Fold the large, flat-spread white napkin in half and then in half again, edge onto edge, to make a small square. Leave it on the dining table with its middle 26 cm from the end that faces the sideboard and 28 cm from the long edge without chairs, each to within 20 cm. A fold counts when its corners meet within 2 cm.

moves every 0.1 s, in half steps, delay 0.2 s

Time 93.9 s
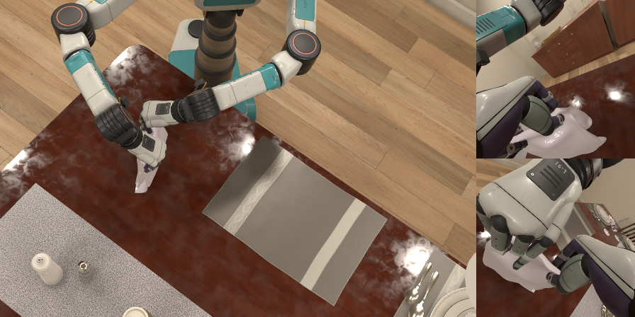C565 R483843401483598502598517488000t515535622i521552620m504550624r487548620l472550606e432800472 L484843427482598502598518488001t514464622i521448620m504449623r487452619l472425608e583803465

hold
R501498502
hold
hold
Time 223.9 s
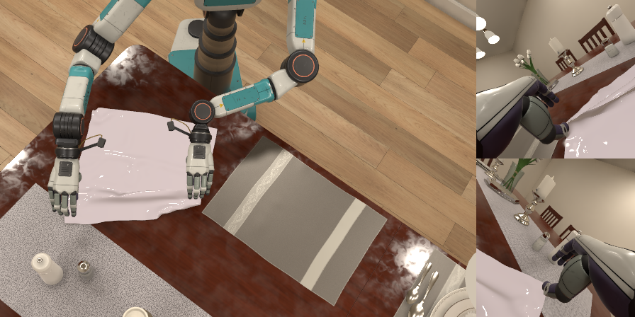C565 R432868374499590457499457410045t515517622i521578623m503577623r487578620l473580607e436853495 L514870389499586449501551586045t515482622i521422623m504423623r488422619l473420607e589831472

R501488508504502500500t500496500i500503500m501504500r500504500l500504499 L500488506506502500500t500502500i500499500m500498500r500498500l500499500
R503478520511504500500t500493500i500507500m501507500r500507500l500507498 L502476512513504499500t500505500i500495500m500495500r500495500l500495499
R508472544515504499500t500492500i500507500m500508500r500508500l500507498 L508472527516506498500t500508500i500492500m500492500r500492500l500492498
R511476568515504499500t500495500r500505500 L510474543518506497500
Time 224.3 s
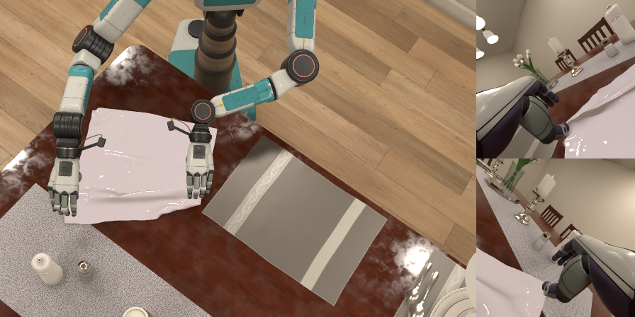C565 R432867374499591459498459409047t515517622i521579623m504578623r487579620l473581607e436852495 L514869390499587451502549587045t515483622i521422623m504422623r488422619l473420607e589831471

R513480585515504499500 L510478554518504497500m500496500r500496500e533482496
R516486592515502499500 L512484558516504498500e532486499
R518494596514502497500 L512488560516504498500e530492501
R517496599512504498500 L515492561516504498500e529496504
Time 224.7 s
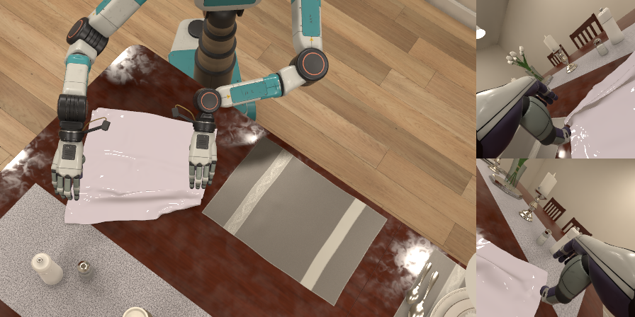C565 R435862388498595469495469405062t515509622i521586623m504586623r487587620l473587605e430852503 L516864399499593462506538592061t515490622i521414623m504415623r488414619l472413605e596827470

R516500597513502499500 L513496561515504499500e527500504
R518502596513502499500 L512500560515504499500e524502506
R518508596513502499500 L512504560515504499500e522504507
R516510597515502499500e504516565 L512506560515504499500e519504505
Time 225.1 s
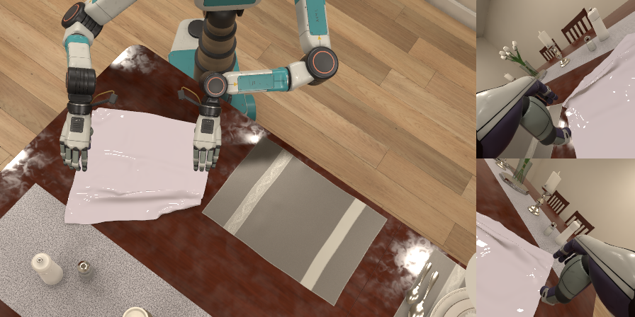C565 R438861410499597477492477403062t515509622i521586623m504586623r487587620l473587605e425853518 L518862413499596473509527596061t515490622i521414623m504414623r488413619l472412605e602826471

R515514595515504499500 L512510560516504498500e519506505
R516518592515504499500 L512514558516504498500e516508507
R515524584516504498500 L511520551516504498500e514510508
R512530570516504498500 L508526544519504499500
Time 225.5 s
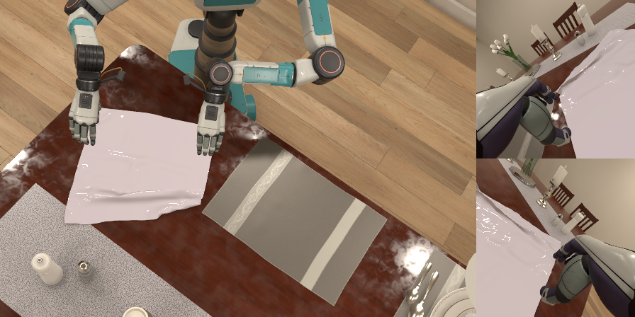C565 R442863431499599486490486402062t515509622i521586623m504586623r487587620l473587605e426857533 L521864426499599484513516598061t515490622i521414623m504414623r488413619l472412605e607827473

R507532547515502499500 L506530528518504497500
R503528525512502498500 L503526514515504499500
R502516510508502499500 L502516506
R501506504
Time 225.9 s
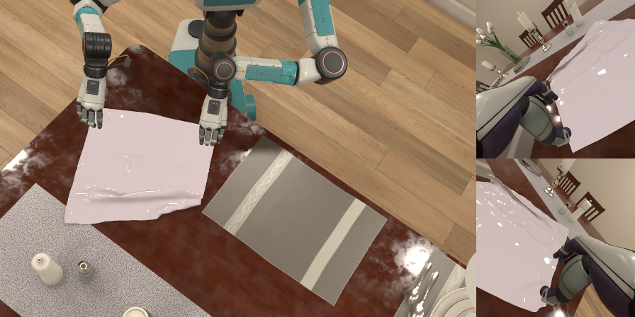C565 R444869447499600497487497401062t515509622i521586623m504586623r487587620l473587605e428859544 L523870436500600497516503599061t515490622i521414623m504414623r488413619l472412605e609830474

L500498500
hold
hold
hold
R495508498496500500500 L507508495496500500500
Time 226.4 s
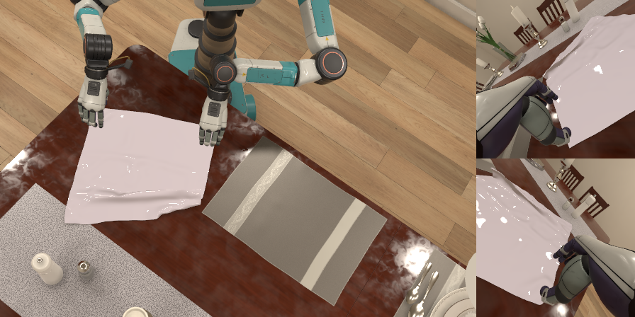C565 R444872448500600500486500401062t515509622i521586623m504586623r487587620l473587605e428859544 L523872437500600500517500599061t515490622i521414623m504414623r488413619l472412605e610831475

R488518496490500502500 L512520493492500501500
R486528497484500502500 L515530494486500503500
R487536499479500502500 L515536494478500504500
R492536501480500503500 L509536496480500503500
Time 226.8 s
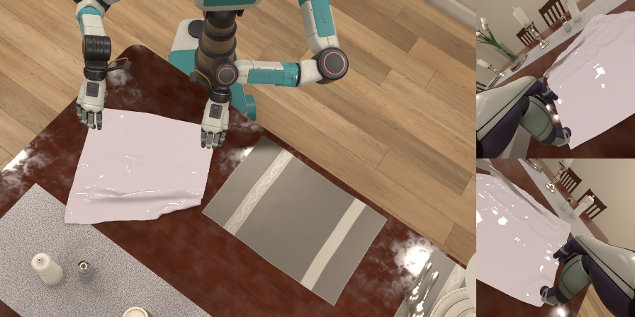C565 R443875447499600495486495401062t515509622i521586623m504586623r487587620l473587605e430860546 L525875435499600496517504598061t515490622i521414623m504414623r488413619l472412605e611832476

R496528501486500503500 L504528500486500503500
R500520500492500501500 L503520501492500501500e505508507
R501514502494500500500 L501514502496500500500
hold
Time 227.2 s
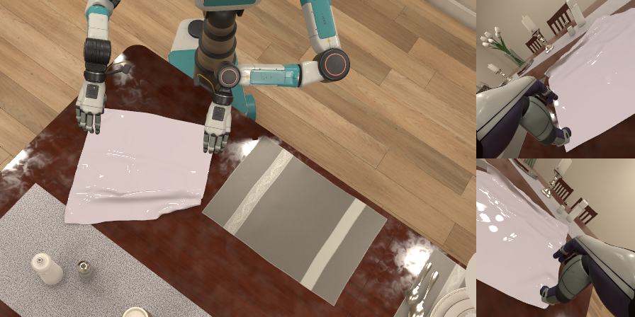C565 R441882447498599483486483402062t515509622i521586623m504586623r487587620l473587605e437864556 L527882434497599483517517597061t515490622i521414623m504414623r488413619l472412605e615838480

hold
R499504503 L500506506t500501500
R498504507500498500500 L502504516500498500500
R498504511500496500500t500498500 L506504526500496500500t500503500
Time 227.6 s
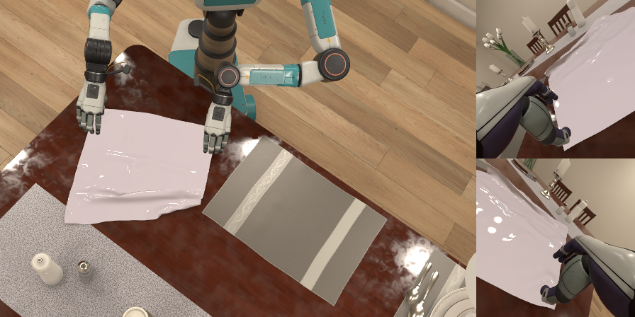C565 R441882447498598481487481403061t515510622i521586623m504586623r487587620l473587605e439865558 L527882435497598482517518597061t515490622i521414623m504414623r488413619l472412605e615838480

R496504517500496500500 L506504532500494500500
R496502519500496500500t499495501 L508504538500494500500
R497502520500496500500t499495501 L509504539500494500500t500505501
R495502521500496500500t499494501 L510504541500492500500e500510506
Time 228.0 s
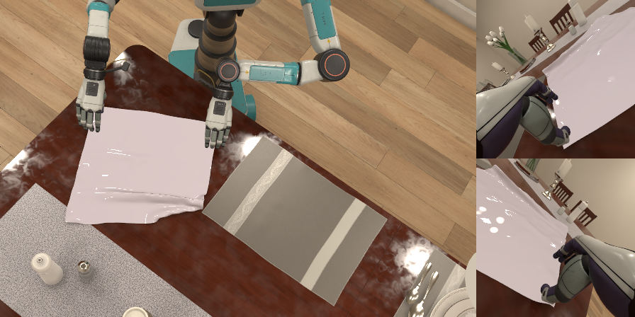C565 R440883450498598481489481402059t516512622i521586623m504586623r487587620l473587605e439864560 L528882440497598482513519597059t515489622i521414623m504414623r488413619l472412605e615840481

R496504523500494500500t498494500 L510504541499492498500t500506501
R497504520500494500500t498494500 L508504538499494498500
R496504519t497494500 L507504536502494499500t498507500
R495504515500496500500 L509506529
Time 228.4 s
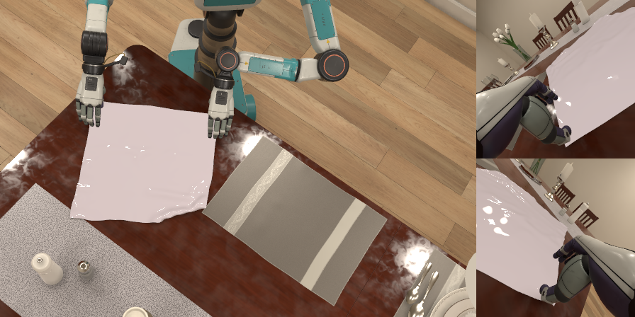C565 R440882454499598481493481402061t517511622i521586623m504586623r487587620l473587605e438861565 L530882449498598481508519598060t517489622i521414623m504414623r488413619l472412605e616842483

R496506512t496494500 L506504521499496498500t496506500
Rt495495500 L504504511
R499504503 Lt494505500
R499496503t494494500 L503498501
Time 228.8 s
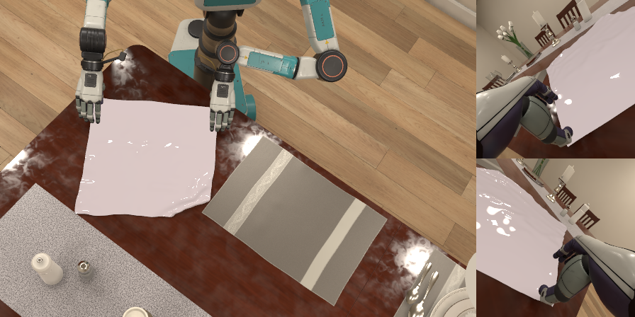C565 R439882456499598480495480402062t518510622i521586623m504586623r487587620l473587605e438859569 L530882454498598481505519598062t518491622i521414623m504414623r488413619l472412605e616845484

R498488501503500501500t493494500 L503488501t493505500
R500474496506500500500t497498500 L501472497506502498500t495503499
R501462491511498500500t502503500 L501462491513500499500t501497500e498474484
R499458485515498499500t503505500 L499458485515500501500t503496500
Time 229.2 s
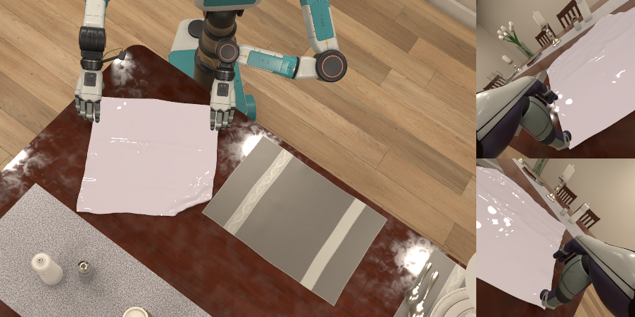C565 R439881457499598482494482402067t512504622i521586623m504586623r487587620l473587605e438859568 L531880454499598482505518598066t512496622i521414623m504414623r488413619l472412605e615844484

R500460483516500498500 L500462483516500498500t503496500
R501470485515500499500 L500470483515500499500
R499480487511500500500t501501500 L499480487511500500500
R500490494 L500490494
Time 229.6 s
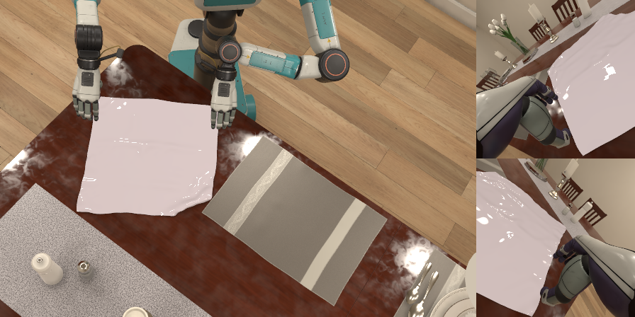C565 R439872454500600493495493400063t514509622i521586623m504586623r487587620l473587605e428855559 L531872451500600493505507600062t514491622i521414623m504414623r488413619l472412605e615839481

hold
hold
R502498482 L497498482
R503498463 L494498462
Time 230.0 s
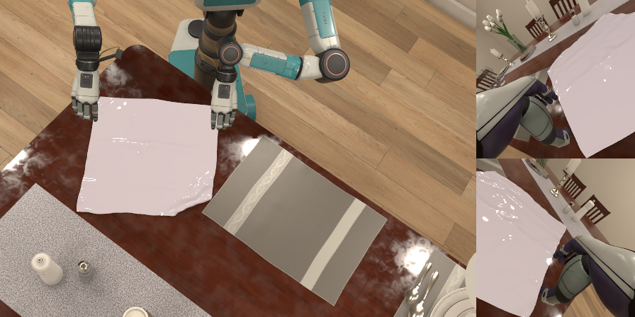C565 R439870453500600496495496400062t515509622i521586623m504586623r487587620l473587605e425852554 L531870450500600497505503600062t515491622i521414623m504414623r488413619l472412605e614838479

R501498442 L493498443502500499500
R504496428502500499500 L490498429e485480484
R507498418 L487500417e480478482
R506504414500498500500 L488504413502498499500e475484484
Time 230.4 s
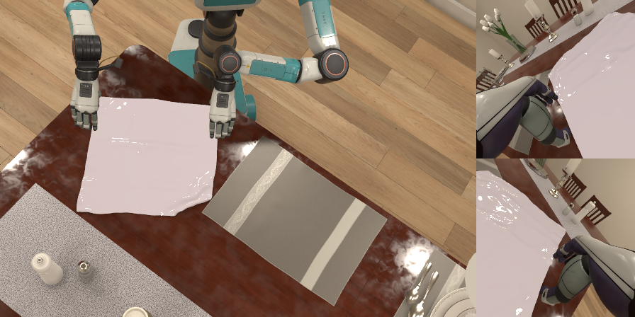C565 R440870443500600497495497400062t515509622i521586623m504586623r487587620l473587605e422851546 L529870440500600498505502600062t515491622i521414623m504414623r488413619l472412605e613836478

R505508419500498500500 L490508418e472490487
R503514430502498499500 L490516429501498502500e473494491
R503522452 L492522452501498502500
R503524473500498500500 L496524474
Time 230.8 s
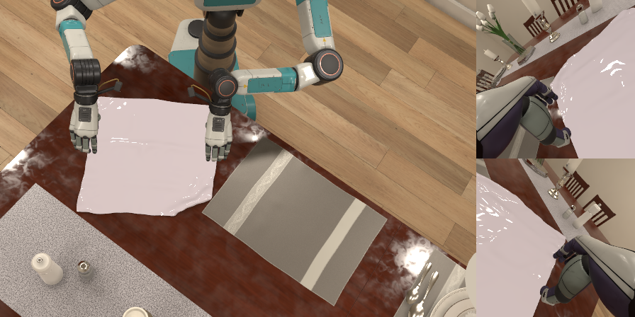C565 R441872425500600499496499400062t515509622i521586623m504586623r487587620l473587605e418846527 L527872422501600500504500600062t515491622i521414623m504414623r488413619l472412605e607832474

R504514488 L498516490500500500500
R503504497
hold
hold
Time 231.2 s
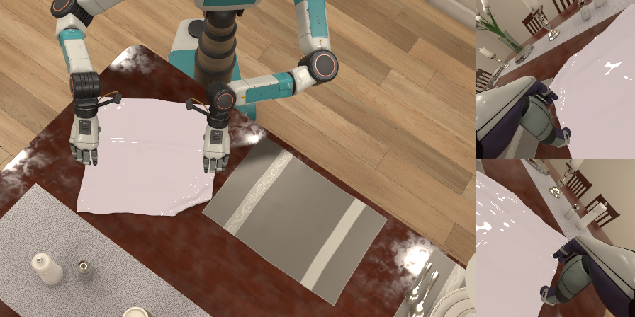C565 R441876419500600500497500400062t515509622i521586623m504586623r487587620l473587605e419845520 L526876416500600501503499600062t515491622i521414623m504414623r488413619l472412605e603833474

R498508501 L501510502
R498518501 L501520502
R501528502 L501528502
R500532500 L500532500
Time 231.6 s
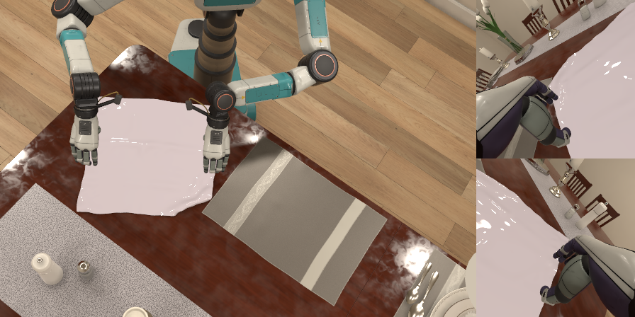C565 R441877419500600500497500400062t515509622i521586623m504586623r487587620l473587605e419846521 L526877416500600500503500600062t515491622i521414623m504414623r488413619l472412605e603833474

R500528500 L500530500
R500522500 L501522502
R501516502 L501514502
R501510502 L503510501
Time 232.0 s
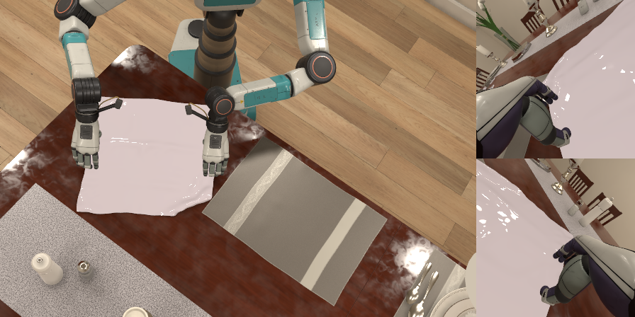C565 R441883419500600500497500400062t515509622i521586623m504586623r487587620l473587605e421848522 L526883416500600500503500600062t515491622i521414623m504414623r488413619l472412605e603837476

L500512500
Rt500499500
hold
L503512501
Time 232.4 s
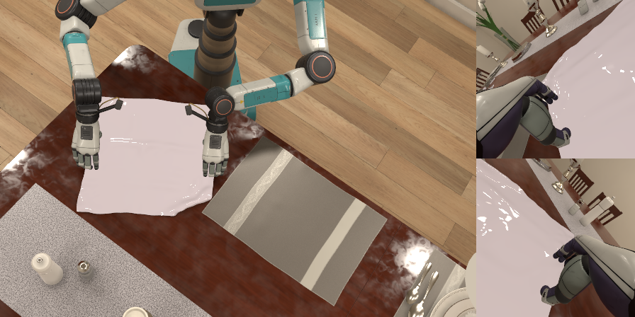C565 R441884419500600500497500400061t515510622i521586623m504586623r487587620l473587605e421849522 L526884416500600500503500600062t514491622i521414623m504414623r488413619l472412605e603837476

Rt500503501i500501500m500499500r500498500l500501500 L503510501t501499500m500502500r500502500l500501500
R500506500t500508500i500499500m500497500r500496500l500498501 L503508501t501496500i500503500m500505500r500505500l500504501
R500502500t501511499i500497500l500496501 L503504501r500505500l500503501
Rm500497499r500497500l500496501 L500502500t500496500m500505500r500505500l500500501
Rt501507499i500497500m500497499r500497500l500497501 Lt500497500i500502500m500505500r500505500l500501500
Ri500498500m500497500l500498501 Lt500497500i500502500m500505500r500505500l500504501
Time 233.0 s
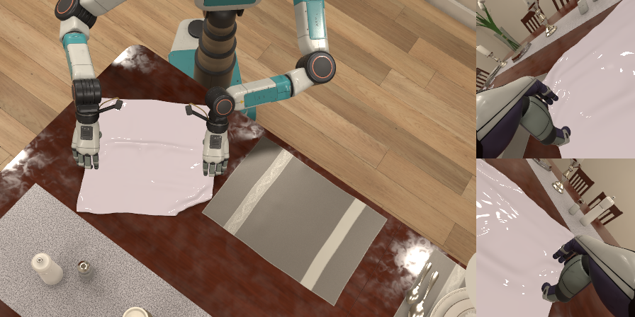C565 R441884419500600500497500400052t515517621i521584623m504585623r487583620l472585606e421849522 L526884416500600500503500600057t515489622i521417623m504417623r488418619l472416606e603837476

Rt500503500i500498500m500497500r500498500l500498501 Lt500497500m500505500r500505500l500503501
Rt500503500i500497500m500497500r500498500l500497501 Lt500497500i500502500m500505500r500505500l500501500
Rt500503500i500497500m500497500r500497500 Lt500497500m500505500r500505500l500503501
Rt500503500i500497500m500497500r500497500l500497501 Lt500497500i500502500m500505500r500505500l500504501
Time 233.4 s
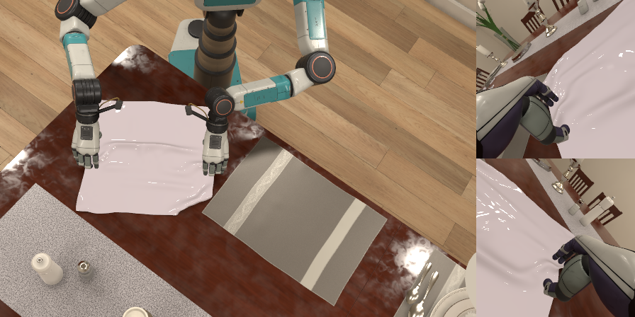C565 R441884419500600500497500400045t516522621i521581623m504582622r487580620l472582606e421849522 L526884416500600500503500600050t515485622i521419623m504422623r488424619l472418606e603837476

Rt500503500i500497500m500497500r500497500 Lt500496500m500505500r500505500l500505501
Rt500504500i500496500m500495500r500496500l500496501 Lt500496500i501502500m500504500r500505500l500505501
Rt500506499i500494499m500493500r500495500l500496501 Lm500504500r500505500l500505501
Rt500507499i500494499m500494500r500494500l500494501 Lt500496500i500502500m500504500r500505500l500505500
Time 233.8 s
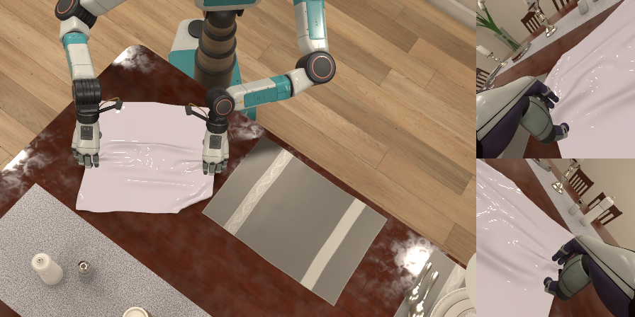C565 R441884419500600500497500400038t516525621i521577623m504578622r487577620l472578607e421849522 L526884416500600500503500600043t515482622i521421623m504428623r488431619l472423607e603837476

Rt500506499i500495500m500495500r500495500l500495500 Lt500496500i500505500m500504500r500505500l500504500
Ri500497500m500496500r500496500l500496500 Lt500495500i500506500m500504500r500505500l500504500
Rt500503500i500497500m500496500r500496500l500497500 Lt500495500i500507500m500504500r500505500l500506500
Rt500504500i500497500m500496500r500496500l500497500 Lt500495500i500507500m500504500r500505500l500506500
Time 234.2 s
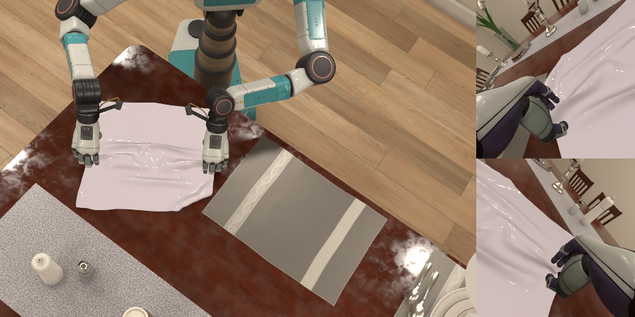C565 R441884419500600499497499400024t516532620i521570623m504571622r487570620l472571608e421849522 L526884416500600500503500600035t515479622i521425623m504433622r488437619l472429608e603837476

Ri500497500m500497500l500497500 Lt500495500i500507500m500504500r500505500l500505500
Rt499495502i500500501m500499500r500497500l500497500 Lt500495500i500507499m500504500r500505500l500505500
Rt499497502i500497500m500497501r500494500l500495500 Lt500494500i500507499m500504500r500505500l500505500
Rt499500502i500494500r500494500l500495500 Lt500494500i500505499m500504500r500505500l501505500
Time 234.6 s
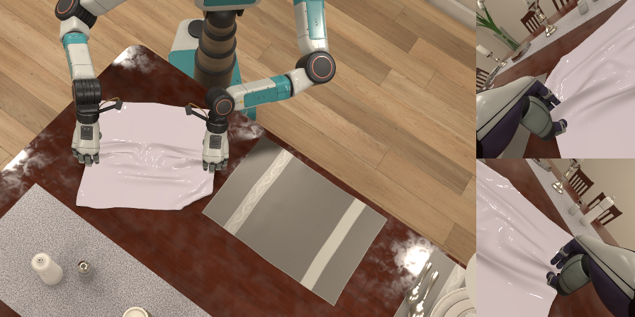C565 R441884419500600499497499400017t516536620i521567623m504567622r487566620l472568608e421849522 L526884417500600500503500600024t515475622i521434623m504438622r488444619l472436608e603837476

R500500500i500493499m500496500r500494500l500495500 L500500500t500493500m500504501r500505500l501505500
Rt499503500m500495500r500494500l500495500 Lt500493500m500504501r500505500l500505499
Rt499504500i500497499m500494500r500494500l501495500 Lt500493499m500505500l500505499
Ri500496499m500495500r500494500l501494499 Lt500493499m500506499
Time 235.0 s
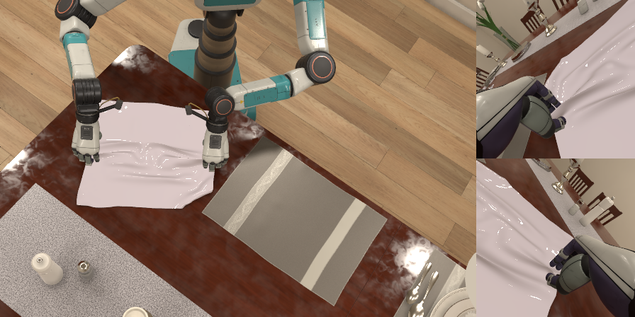C565 R441884419500600500497500400014t516534622i521561622m504564623r487558620l472562608e421849522 L526884417500600500503500600012t515469622i521440622m504443623r488450620l473443608e603837476

Rt500504500i500499500m500494500r500494500l500494499 Lt500494500m500506500l500500501
Rt500504500i500501501m500494500r500494500 Lt500495500m500505500
Rt500505500m500494500l500499500 Lt500494500m500504500l500501500
R498504501t500505500i500497500m500494500l500498500 L502504499t500493499i500495501l500504499
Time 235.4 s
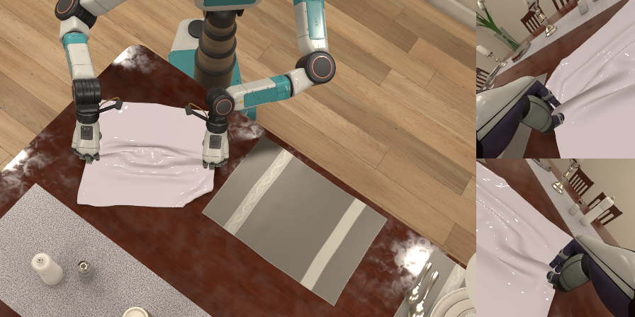C565 R441884419500600500497500400006t515538622i521558622m504559623r487552620l472555607e421849522 L526884416500600500503500600003t515462622i521440622m504448623r488453619l472446607e603837476

R498506501t500506500i500496499m500494500l500496499 L502506499t500494499m500502499l500505499
Rt500502499i500495499m500494499 L503508501t501492497i499500500m500504498r500497500l500501500
Rt500501499m500496499 Lt501488495i500505499m501506498
Lt501487495i500506499m501506498
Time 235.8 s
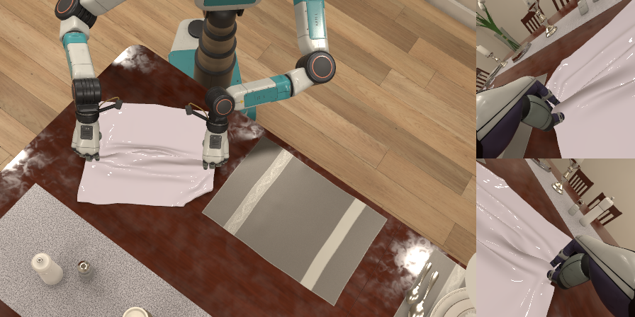C565 R441884419500600499497499400000t515540623i521558622m503552624r487548620l472551606e421849522 L526884416500600500503500600003t515461623i521436623m504449624r488453619l472450606e603837476

Ri500495499m501498499 Lt501487495
hold
Li500504499r500501500
Ri500495499 Lt500486495i500504499
hold
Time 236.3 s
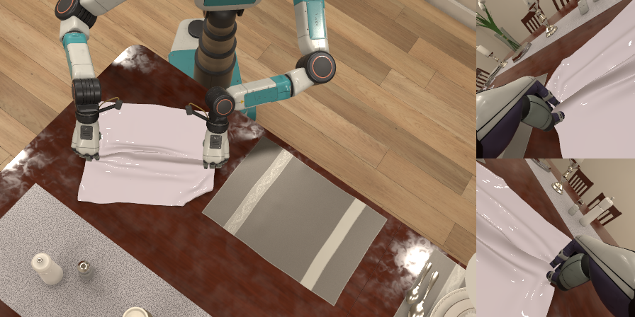C565 R441884419500600499497499400000t516538623i521556621m504551624r487548620l472549606e421849522 L526884416500600500503500600000t516459623i521439622m504451624r488450619l472448607e603837476

R501506502 L500504500
R501500502t500507497i499497499m500496498 L498498501
R502490499t500511496i499495499m500495498 L498490501
R502476499t501514495i499494498m500494497 L498478501
R503466501 L498466501
R503460501 L498460501
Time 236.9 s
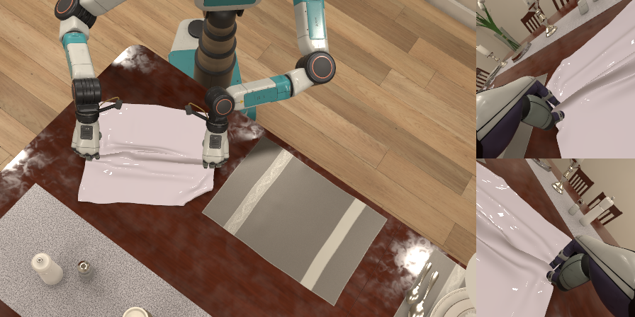C565 R441883419500600500497500400000t515538623i521555621m504551624r487548620l472549606e421849522 L526883416500600500503500600000t517458623i521439622m504450624r488451619l472448607e603837476

R500462500 L498464501
L500480500
R500494500 L501494502
hold
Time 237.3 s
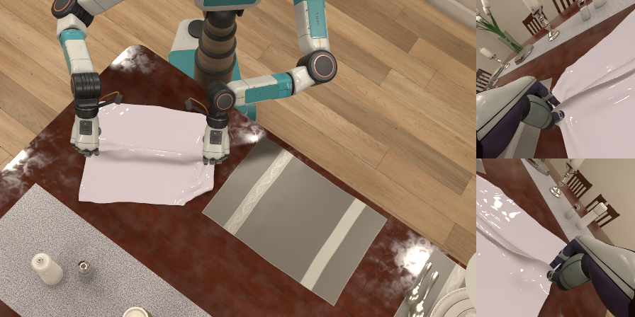C565 R442876419500600500497500400000t515539623i521555621m503551624r487548620l472549606e419846521 L526875416500600500503500600000t517458623i521439622m504450625r488451619l472448607e603834474

hold
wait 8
R500508496503500501500
R499518492504500500500
R499524485506500500500
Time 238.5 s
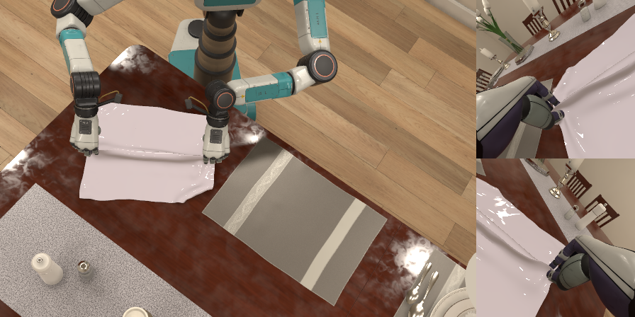C565 R442875419500600500497500400000t516540623i521555621m503551624r487548620l472549606e419845520 L526875416500600500503500600000t517457623i521439622m504449625r488451619l472448607e603834474

R499528485506500500500
R499526487506500500500
R500522494506500500500
R500516496504502500500
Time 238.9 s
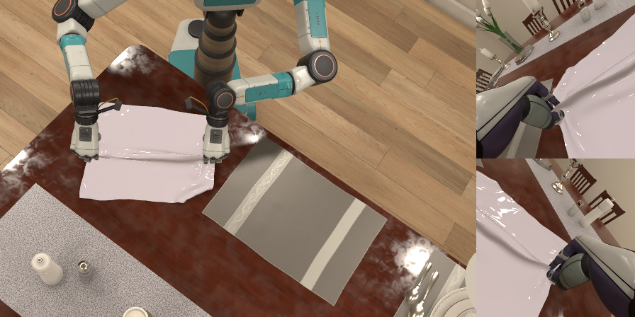C565 R441880416500600504497504400000t516540623i521554621m503551624r487548620l472549606e420846517 L526875416500600500503500600000t517457623i521439622m504449625r488451619l472448607e603834474

R501510497
R500506500502500499500
hold
hold
